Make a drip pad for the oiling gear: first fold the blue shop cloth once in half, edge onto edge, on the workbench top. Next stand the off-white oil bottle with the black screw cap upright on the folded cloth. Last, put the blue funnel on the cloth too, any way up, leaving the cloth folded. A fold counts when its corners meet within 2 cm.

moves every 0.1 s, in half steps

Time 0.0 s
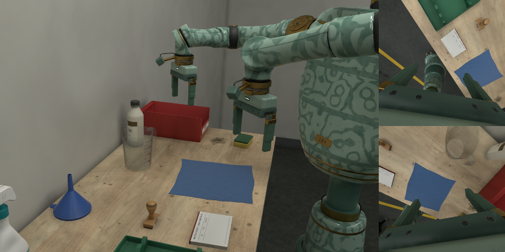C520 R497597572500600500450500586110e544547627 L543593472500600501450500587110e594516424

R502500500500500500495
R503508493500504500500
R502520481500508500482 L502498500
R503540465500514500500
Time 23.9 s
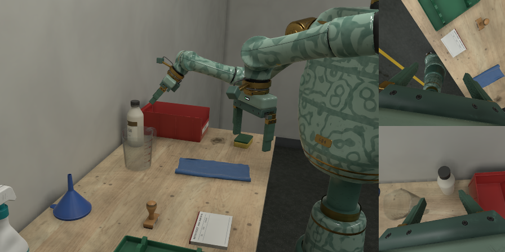C520 R463613624435576503506501600080e569586624 L543593472500600501450500587110e594516424

R447482530504498518500
R457500518502500508500
R475506507
hold
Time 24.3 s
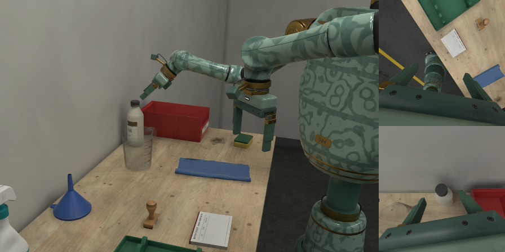C520 R454611629429571504505500600080e564584623 L543593472500600501450500587110e594516424

hold
hold
hold
hold
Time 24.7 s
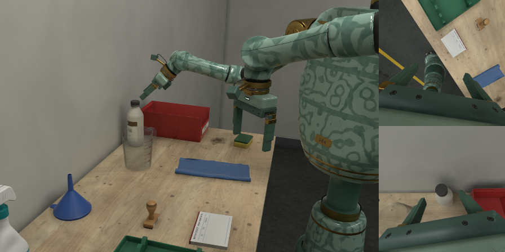C520 R454611629429571504505500600080e564585622 L543593472500600501450500587110e594516424

R502502498
hold
hold
hold
R486516501
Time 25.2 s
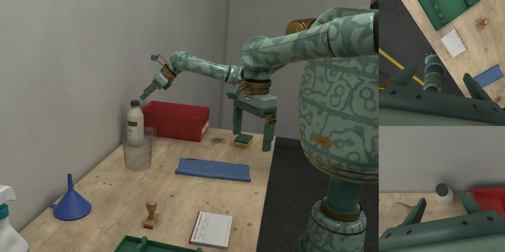C520 R454611629429571504505500600080e564585622 L543593472500600501450500587110e594516424

R469532500
R462538502
R464536502
R467532501
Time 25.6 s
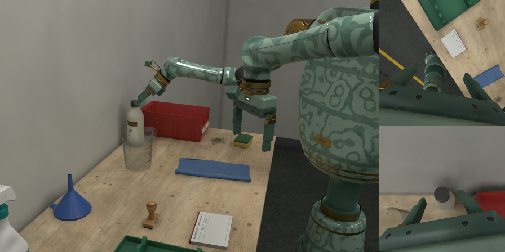C520 R448618629429571504505500600080e558584618 L543593472500600500450500587110e594516424

R474528502
R484516501
hold
hold
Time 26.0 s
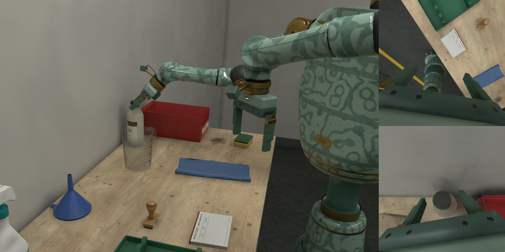C520 R443623629429571504505500600080e554583616 L543593472500600500450500587110e594516424

hold
hold
hold
R500498500
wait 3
R502498502500500500460
R502498502500500500460
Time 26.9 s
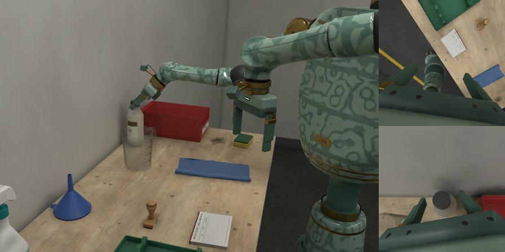C520 R443623629429571504505500600078e554583616 L543593472500600501450500587110e594516424

R500498500500500500460
R500500500500500500460
R500500500500500500461
hold
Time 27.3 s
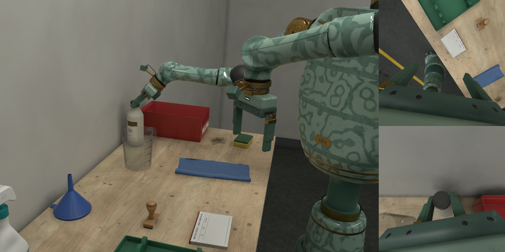C520 R443622629429571504505500600037e553583616 L543593472500600501450500587110e594516424

hold
hold
R504476499
R512454499
R536442498500488502500
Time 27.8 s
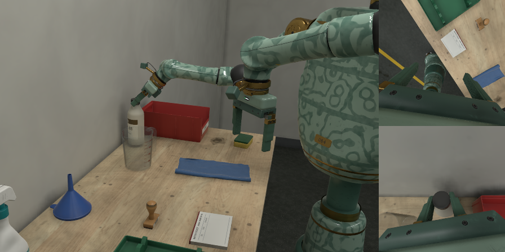C520 R444619629430571504505500600036e555582617 L542593472500600500450500587110e594516424

R566452494500476502500e562506542
R590470483500470500500
R600486472500468500500
R594496461500466500500
